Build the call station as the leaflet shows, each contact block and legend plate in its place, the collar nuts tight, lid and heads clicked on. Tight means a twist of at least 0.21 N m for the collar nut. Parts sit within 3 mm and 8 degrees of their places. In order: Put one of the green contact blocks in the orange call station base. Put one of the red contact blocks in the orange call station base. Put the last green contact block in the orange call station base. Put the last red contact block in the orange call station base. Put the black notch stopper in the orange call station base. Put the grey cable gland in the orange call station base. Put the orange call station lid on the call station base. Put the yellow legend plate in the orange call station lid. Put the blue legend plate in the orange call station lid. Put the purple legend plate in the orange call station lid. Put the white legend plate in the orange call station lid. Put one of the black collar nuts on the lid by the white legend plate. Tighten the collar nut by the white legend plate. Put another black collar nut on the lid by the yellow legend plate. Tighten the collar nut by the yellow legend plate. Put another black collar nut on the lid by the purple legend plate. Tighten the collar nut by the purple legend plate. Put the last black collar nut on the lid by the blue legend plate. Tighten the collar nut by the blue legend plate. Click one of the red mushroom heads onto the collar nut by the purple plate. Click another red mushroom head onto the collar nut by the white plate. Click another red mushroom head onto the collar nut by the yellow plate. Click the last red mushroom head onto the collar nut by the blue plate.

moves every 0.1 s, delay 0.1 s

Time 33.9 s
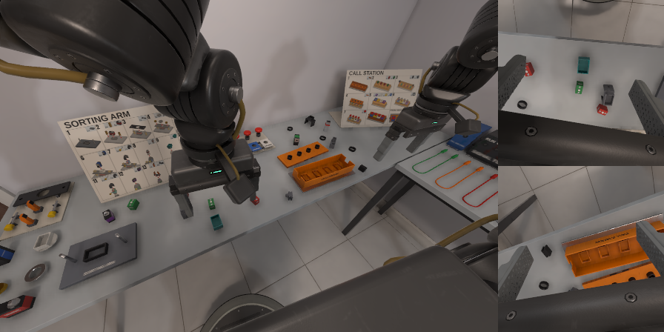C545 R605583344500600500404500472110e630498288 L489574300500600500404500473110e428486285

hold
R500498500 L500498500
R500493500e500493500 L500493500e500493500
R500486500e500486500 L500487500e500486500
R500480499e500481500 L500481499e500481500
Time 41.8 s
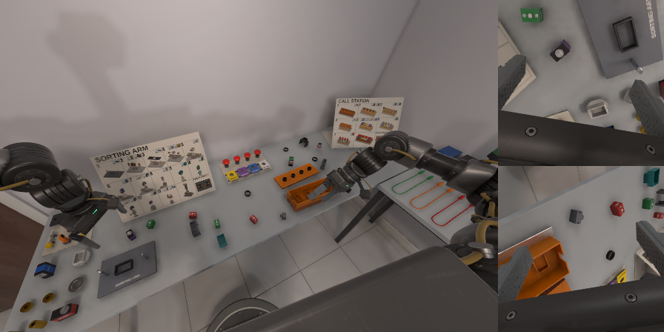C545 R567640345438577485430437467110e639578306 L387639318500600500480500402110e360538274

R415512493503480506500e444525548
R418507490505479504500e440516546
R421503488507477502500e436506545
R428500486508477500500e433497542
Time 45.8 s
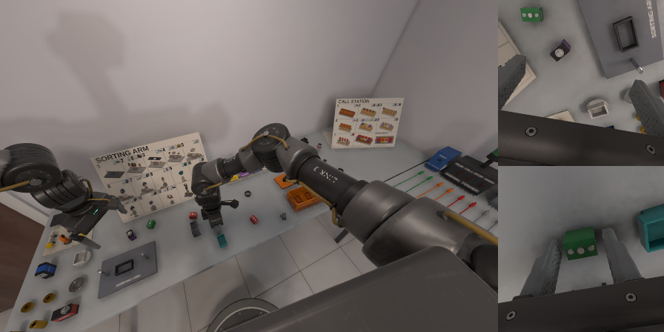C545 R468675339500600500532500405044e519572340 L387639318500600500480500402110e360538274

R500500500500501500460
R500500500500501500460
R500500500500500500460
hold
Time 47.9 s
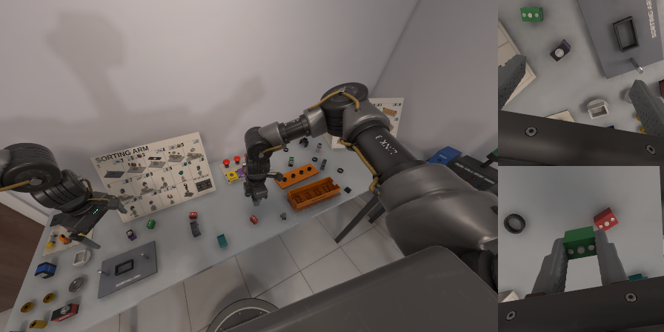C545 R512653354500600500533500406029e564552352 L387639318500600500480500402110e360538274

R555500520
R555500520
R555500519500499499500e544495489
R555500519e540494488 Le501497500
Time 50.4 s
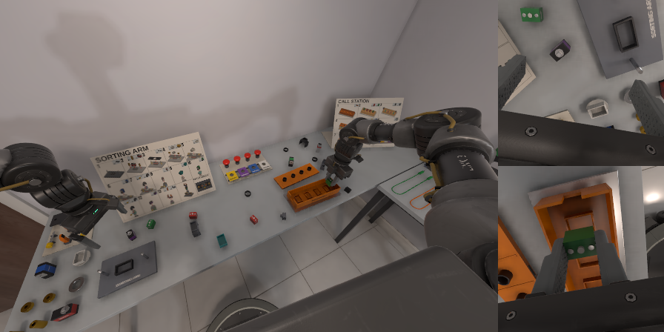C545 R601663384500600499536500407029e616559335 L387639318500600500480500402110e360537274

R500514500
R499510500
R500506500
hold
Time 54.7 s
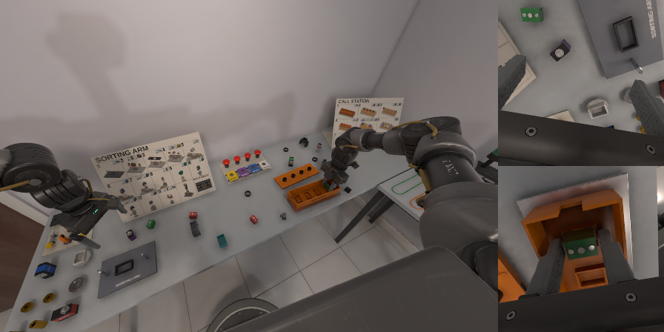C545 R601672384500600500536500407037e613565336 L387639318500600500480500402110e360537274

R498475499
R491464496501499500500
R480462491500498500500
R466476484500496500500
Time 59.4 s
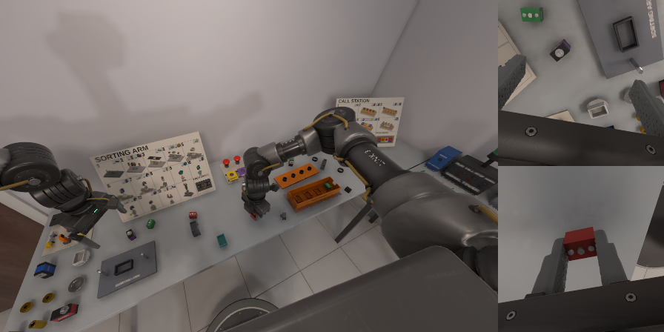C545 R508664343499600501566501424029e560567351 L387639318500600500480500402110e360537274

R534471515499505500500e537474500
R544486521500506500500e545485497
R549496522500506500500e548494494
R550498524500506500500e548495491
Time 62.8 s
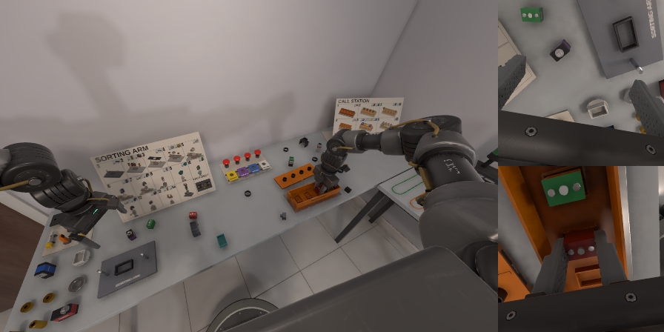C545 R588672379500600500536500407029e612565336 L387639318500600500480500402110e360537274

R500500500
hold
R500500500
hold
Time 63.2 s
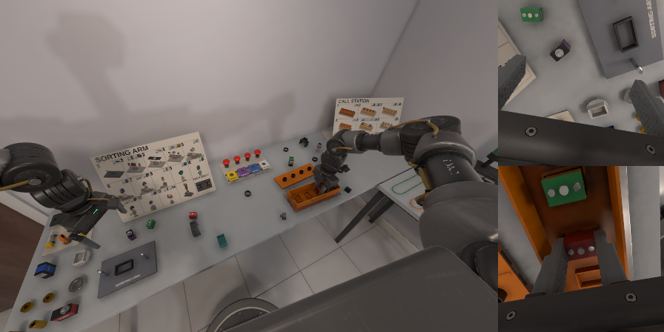C545 R588672379500600500536500407029e612565336 L387639318500600500480500402110e360537274

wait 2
R500500500500500500510 L500500500500500500460
R500500500500500500509 L500500500500500500460
L500500500500500500460
L500500500500500500460
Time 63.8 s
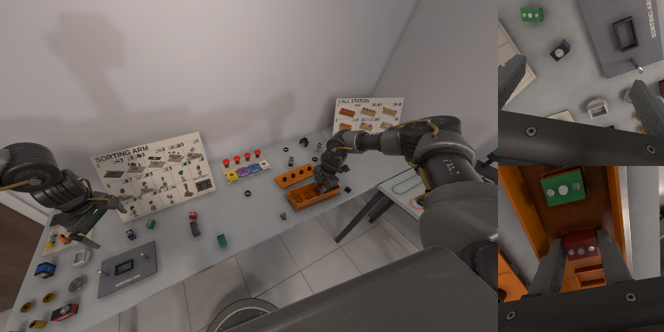C545 R588672379500600500536500407034e612565336 L387639318500600500480500402110e360537274

L500500500500500500460
L500500500500500500469
hold
hold
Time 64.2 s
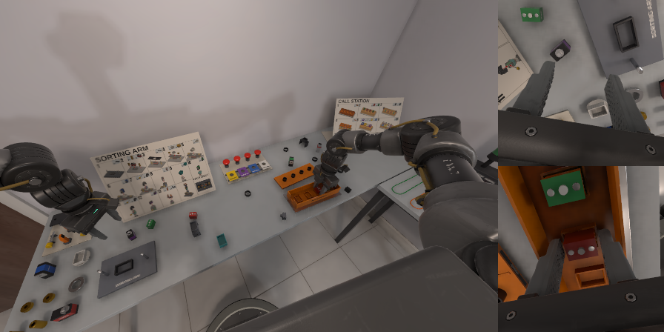C545 R588672379500600500536500407038e612565336 L387639318500600500480500402047e360537274

R500498500 L501501501
R500491500 L503507507500498500500
R500482500 L506516516500495500500
R500473500 L510526525500492500500
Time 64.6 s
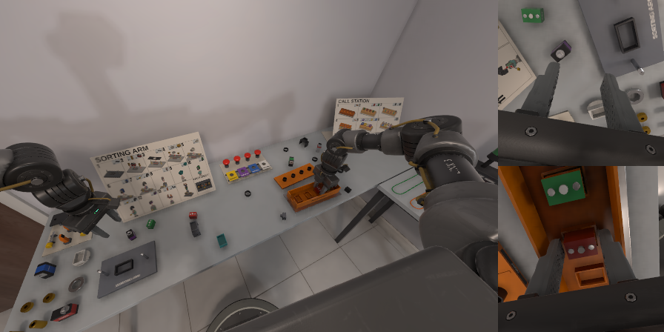C545 R588671379500600500536500407038e613564336 L388640320500600500481500402045e361538275

R501469500 L512532531500491500500
R500472500 L513534533500490500500
R500480500500500499500 L512532532501490500500
R500489500 L510526526501492500500
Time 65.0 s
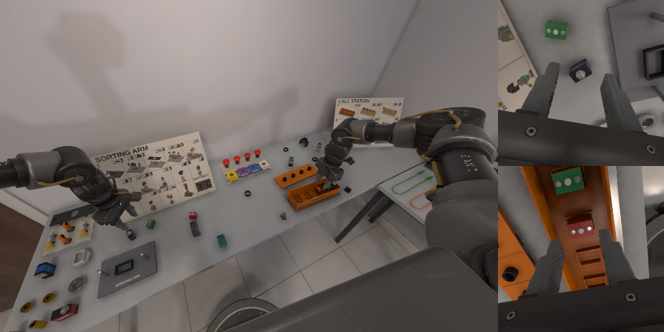C545 R588659379500600500536500407038e616558334 L393652331500600499493499400045e369547287

L507519519501495500500
L504510510
L502503503501499501500
hold
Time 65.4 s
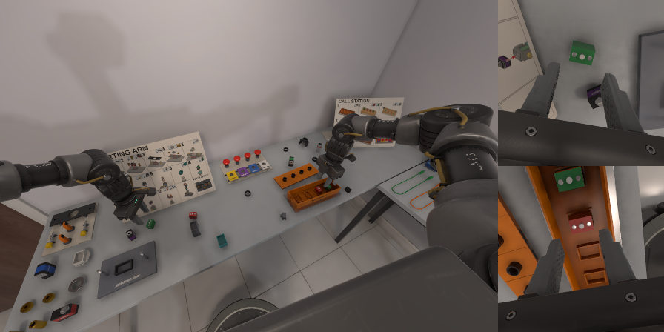C545 R588656379500600500536500407038e616556334 L396661339501600499501499400045e376555294

L500499500500500500500
L499500500
hold
hold
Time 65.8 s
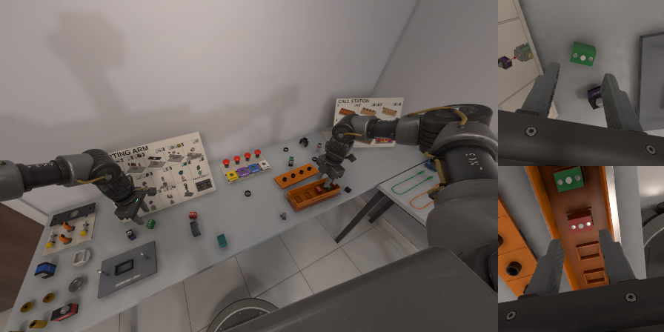C545 R588656379501600500536500407038e616557334 L396661340500600500502500400045e376555294

hold
L502509499
L503519499500501500500
L503527499
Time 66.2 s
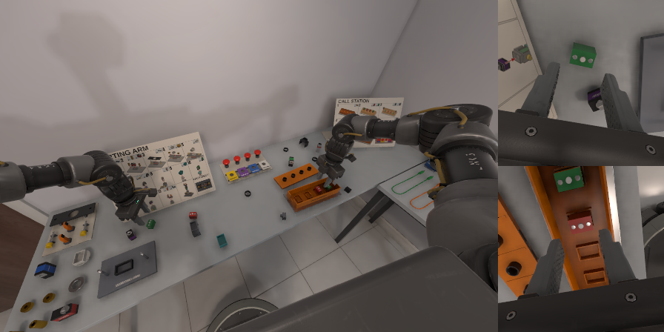C545 R588656379500600500536500407038e616557334 L396662340500600500502500400045e376556294

L502528499501501500500
L501525499
L500517500
L500509500
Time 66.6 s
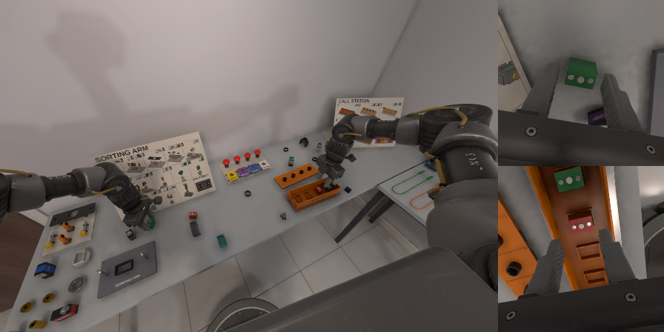C545 R588657379501600500536500407038e616557334 L397674339500600500500500400045e378564295

hold
hold
hold
L500500500500500501460
L500500500500500501460
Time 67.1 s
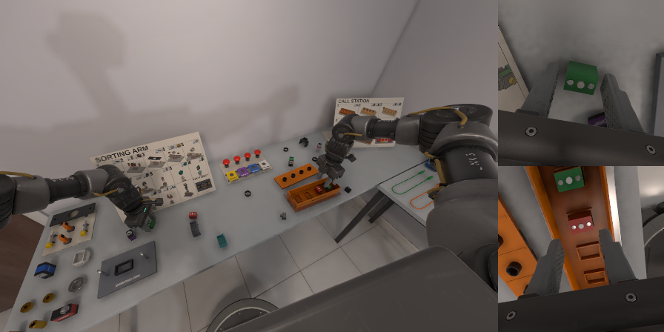C545 R588657379500600500536500407038e616557334 L397675339500600500500500400045e379565295

L500500500500500500460
L500500500500500500460
L500500500500500500470
hold
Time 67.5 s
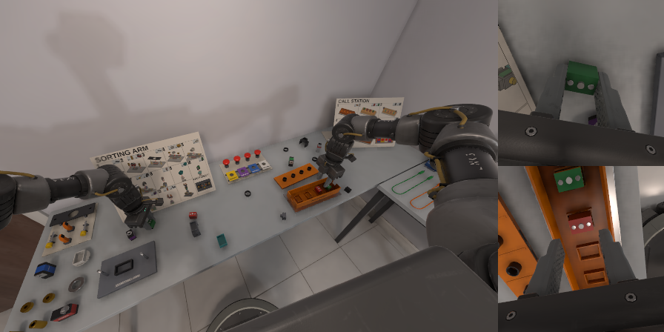C545 R588657379500600500536500407038e616557334 L397675339500600500500500400029e379565296

L500494500
L500484499
L500471500
L500461500
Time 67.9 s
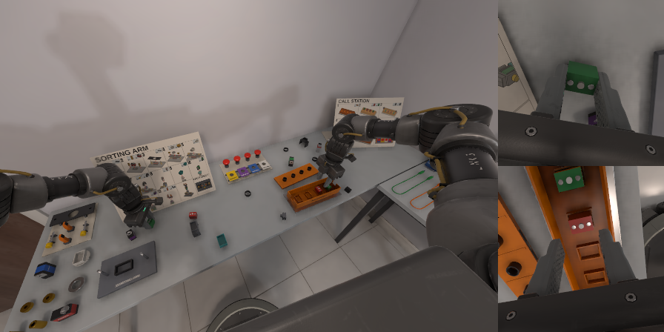C545 R588657379501600500536500407038e616557334 L397673339499600500500500400029e378563295

L507456499
L519458497
L532468495e509476506
L543482494
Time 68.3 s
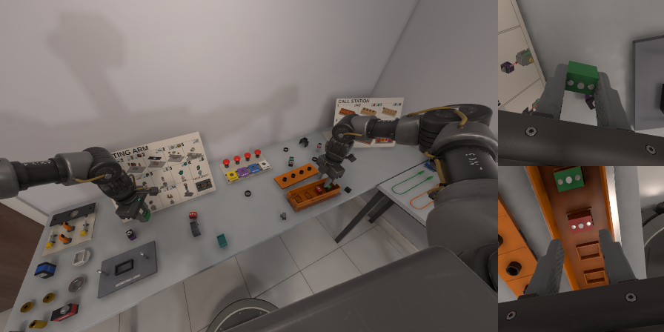C545 R588656379501600500536500407038e617557334 L401656339500600501500501400029e376552294

L549491493
L551493493
L549493493
L547494493
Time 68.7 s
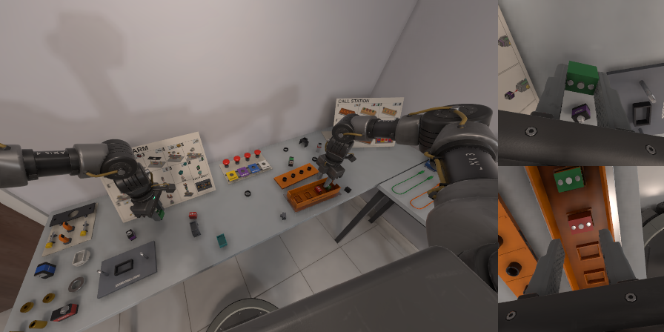C545 R588657379501600500536500407038e616557334 L417650336499600501500501400029e383548299

L539495494
L530496496
L518498498
L508499499
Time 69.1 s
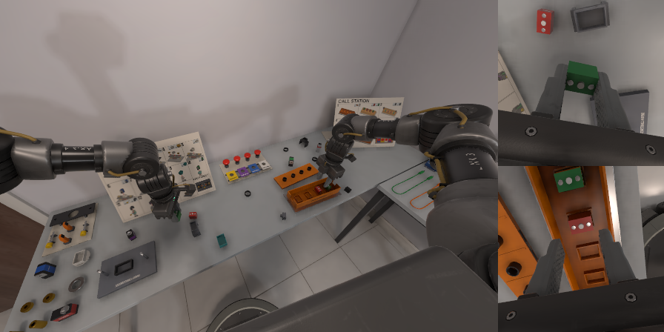C545 R588657379500600500536500407038e616557334 L436648333499600500500500400029e392547304

hold
hold
hold
B499500497
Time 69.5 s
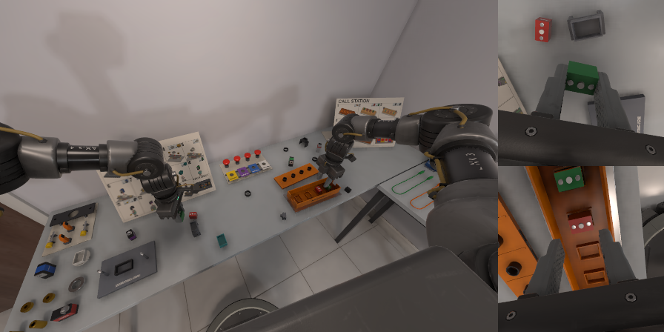C545 R588656379501600500536500407038e616557334 L438648333500600500500500400029e394547305

B496500489
B491500477
R502499498 L502499499 B486500464
B482501452
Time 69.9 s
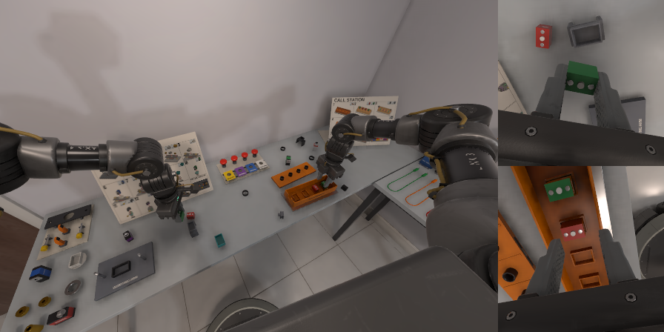C545 R589657379501600500536500407038e617556334 L438648333500600500500500400029e394547304

R503499498 B479501441
R502500499 B475502433
L501500500 B473502428
B471502424
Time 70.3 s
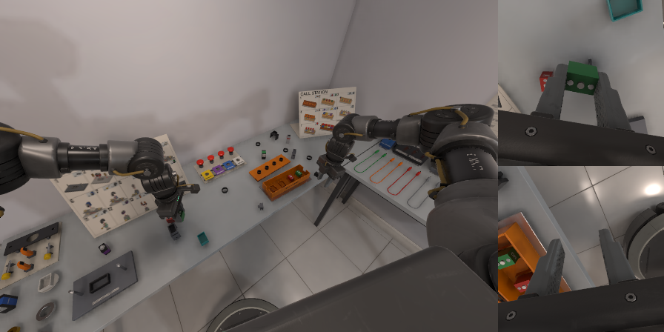C545 R589657379501600500536500407038e617556334 L438648333500600500500500400029e394547305

R500499498 L500499499500501500500 B470502422
B469502420
B470502421
B471502425
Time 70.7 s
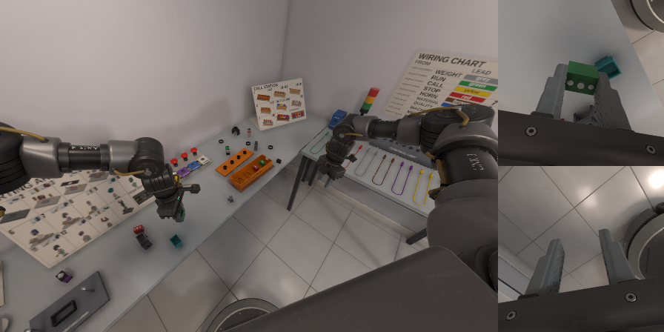C545 R589657378501600500536500407038e621557329 L438648333500600500499500400029e397547307

B474502431
B477502440
B480501448
R498500501 B484501459
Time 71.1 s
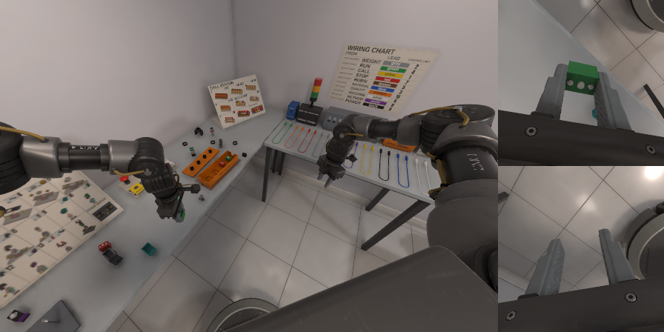C545 R589657379500600500536500407038e616557334 L438647333499600500499500400029e394547305

B489501471
R498500502 L498501500 B493500482
L498501500500499499500 B499500492
R497500501 B508500491
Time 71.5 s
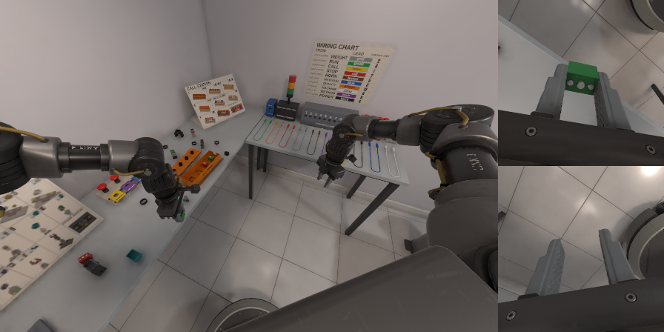C545 R588657379500600500536500407038e616557334 L438647333499600500499500400029e394547306

L498500501 B518500481
R500501502 L500501502 B529500467
R503502502 B539499456
L502501503 B548498446
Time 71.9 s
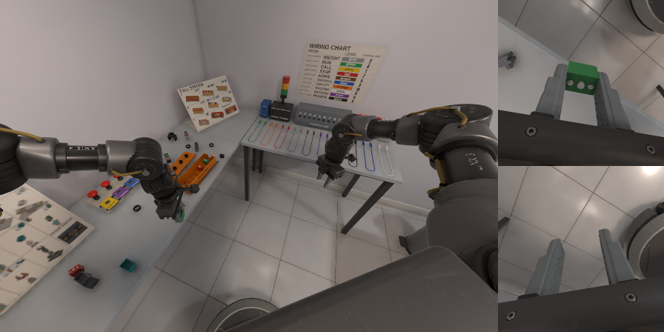C545 R588656379501600501536500407038e617557335 L438647334500600501500501400029e394547306

B555497437
R500501500 B562496432
B567496427
R501501501 B569495426
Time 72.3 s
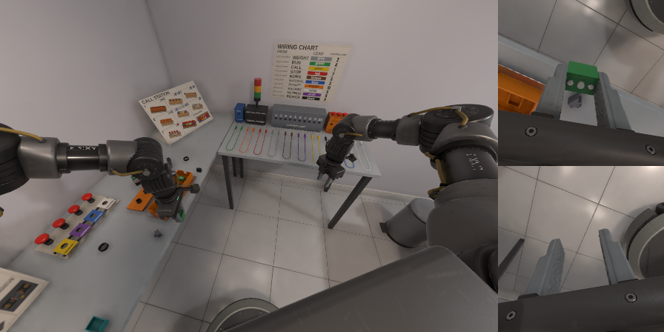C545 R589656379501600500536500407038e617557335 L438647333500600500500500400029e394547306

L501500501500501501500 B570495422
B569495424
B567495428
B563496432
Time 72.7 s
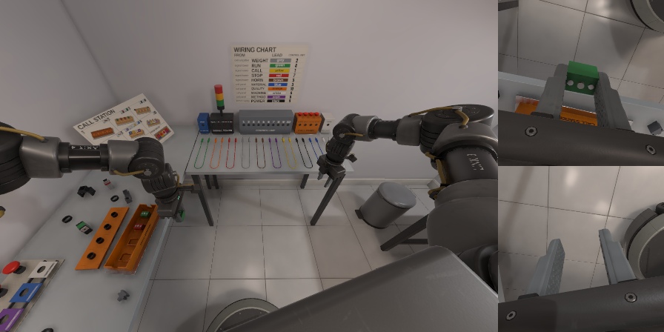C545 R589657378501600500536500407038e617557333 L439648333500600500499500400029e394547305

B558496438
B550497447
B540498456
B531498467
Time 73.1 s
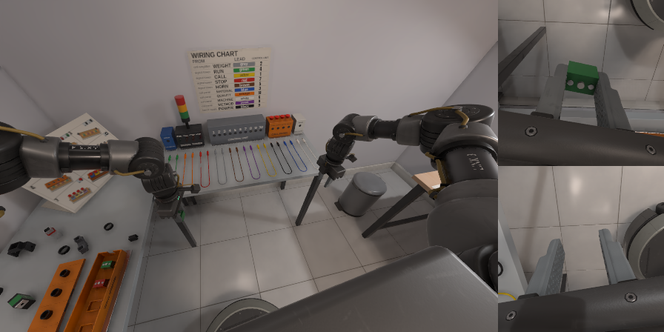C545 R589657378501600500536500407038e617556333 L439648333500600500499500400029e394547304

R499498498 B520499478
L499499497 B510499491
R497498499 L498499497501499499500
L498499497
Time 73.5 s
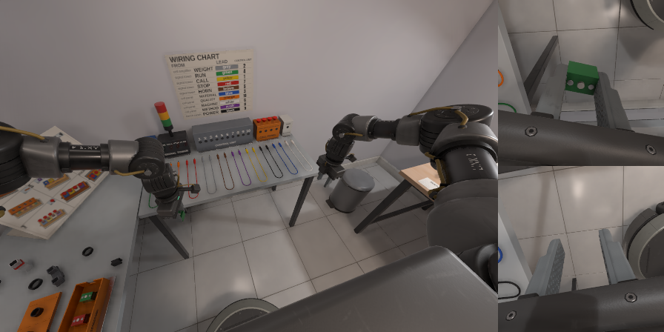C545 R588657378500600500536500407038e616557333 L438648333499600500499500400029e394547304

hold
hold
hold
hold
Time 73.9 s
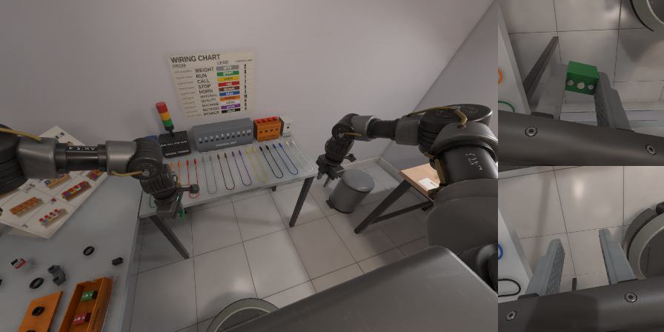C545 R588656379501600500536500407038e616557334 L438647333500600501500501400029e393547305

hold
B500500500
B500500503
B501500510
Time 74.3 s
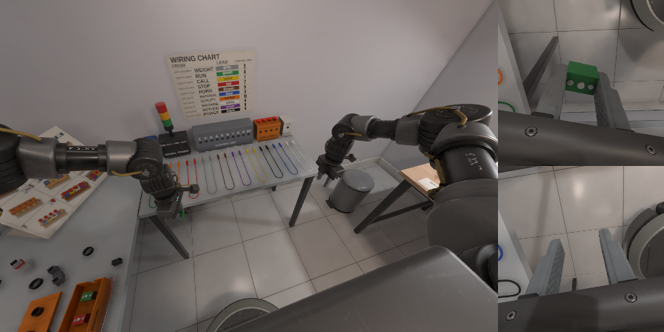C545 R588656379501600500536500407038e616557334 L438648333500600501500501400029e393547305

B502500519
B504500528
R497499500 B505500536
L498500499 B506500544
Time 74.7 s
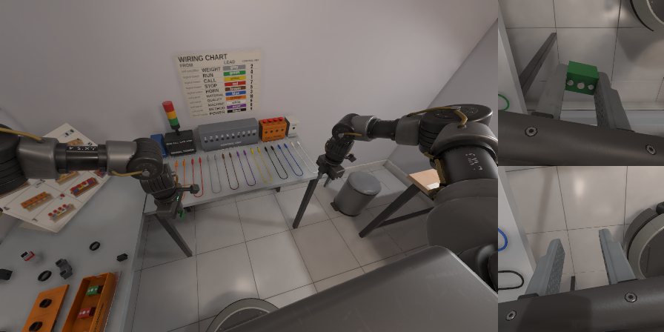C545 R588657379500600500536500407038e616557334 L438647333500600501500501400029e393547305

R499500501 B506500551
B507500558
R499500500 B508500564
L499500500 B509501569
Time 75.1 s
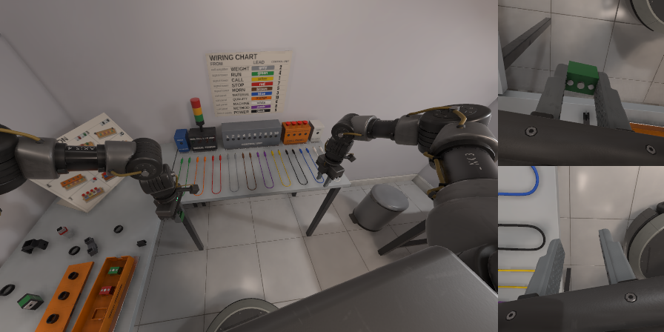C545 R588657379500600500536500407038e613557337 L438647333500600501500501400029e391547302

B509501575
R499499500 B510501579
L499500499 B510501583
B510501584
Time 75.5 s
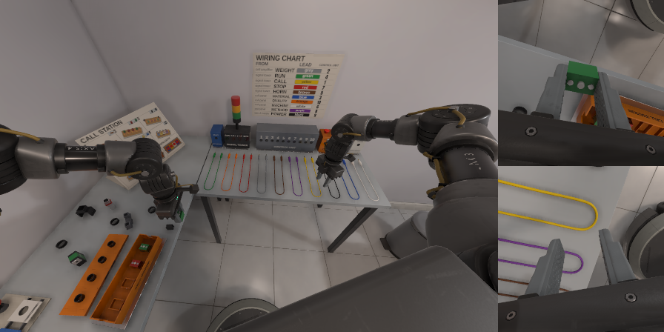C545 R588657379500600500536500407038e612557338 L438647333500600501500501400029e390547301

B511501586
B511501587
R499500500 B511501588
B511501587
